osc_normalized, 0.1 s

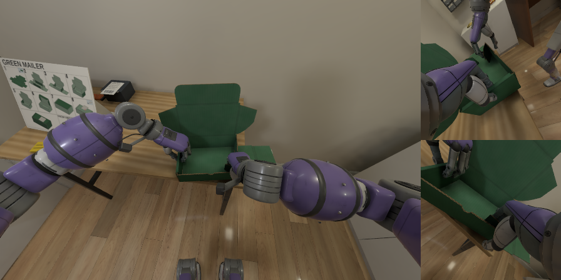R 368 -79 843, -2 0 -100, 100 8 -2, 45, tips 15 19 124, 20 82 125, 4 74 125, -12 75 121. L 425 110 857, 0 0 -100, 3 100 0, 3, tips 15 -34 124, 20 -53 125, 5 -52 124, -12 -51 122. Base. Head 0 52. Camera 161 0 1306, 62 0 -79, 0 -100 0

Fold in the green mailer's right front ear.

[0.000, 0.000, 0.000, 0.000, 0.000, 0.000, 0.19, 0.000, 0.008, 0.000, 0.000, 0.000, 0.000, 0.000, -0.010, 0.000, 0.000, -0.010, 0.000, 0.000, 0.000, 0.000, 0.000, 0.000, 0.000, 1.00, 0.000, 0.000, 0.000, 0.000, 0.000, 0.000, 0.000, 0.000, 0.000, 0.000, 0.000, 0.000, 0.000, 0.000, 0.000, 0.000, 0.000]
